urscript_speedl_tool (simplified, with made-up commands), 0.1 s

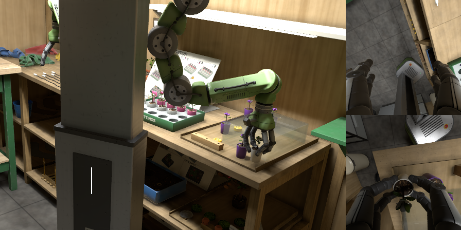R 347 563 1284, 0 100 0, -62 0 78, 21, tips 19 -18 145, 18 18 146, -18 19 145, -18 -18 146. L -479 397 1730, 0 100 0, 94 0 35, 126, tips 18 74 147, 18 -74 147, -18 -74 147, -18 74 147. Base. Camera 1473, 3 33 94, 100 -8 0

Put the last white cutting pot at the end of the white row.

right: speedl(in_tool([0.004, -0.005, -0.162, 0.00, 0.00, 0.00]), a=5)
right: rq_move(244)
right: set_thumb([0.000, 0.000, 0.000])
right: set_index([0.000, 0.000, 0.000])
right: set_middle([0.000, 0.000, 0.000])
right: set_ring([0.000, 0.000, 0.000])
left: speedl(in_tool([0.000, 0.000, 0.000, 0.00, 0.00, 0.00]), a=5)
left: rq_move(0)
left: set_thumb([0.000, 0.000, 0.000])
left: set_index([0.000, 0.000, 0.000])
left: set_middle([0.000, 0.000, 0.000])
left: set_ring([0.000, 0.000, 0.000])
set_base([0.000, 0.000, 0.00])
